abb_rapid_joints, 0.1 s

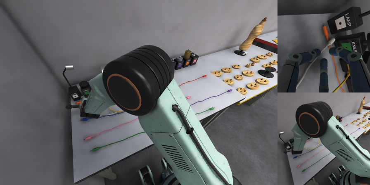R joints -35 29 107 50 -22 18, 544 340 35, 72 24 -65, 59 -72 38, 22, tips 0 -17 147, 20 11 147, -15 9 147. Torso joints 165. Base. Camera 53 181 593, 62 -24 -75, -37 -93 0
MoveAbsJ [-35.3,29.1,107.1,49.7,-21.7,18.2], vmax, fine, tool0;
g_MoveTo 21.8;
Set_thumb [0.0,-16.9,146.8];
Set_index [19.8,11.3,146.8];
Set_middle [-14.5,8.8,147.0];
Set_torso [164.8];
Set_base [0.0,0.0,0.0];

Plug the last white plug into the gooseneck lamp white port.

MoveAbsJ [-35.4,31.0,103.3,55.5,-21.5,13.2], vmax, fine, tool0;
Set_thumb [0.0,-17.0,146.8];
Set_index [19.9,11.3,146.8];
Set_middle [-14.6,8.7,147.2];
